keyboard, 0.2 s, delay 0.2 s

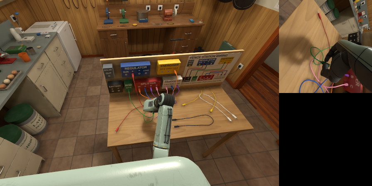R 100 749 499, 33 88 35, -93 25 26, 0, tips 22 42 129, 25 68 131, 8 53 79, -14 51 70. Base. Head 83 48. Camera 847, 0 74 67, 100 0 0

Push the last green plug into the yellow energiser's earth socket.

> a17 f13 s13 k1 j3
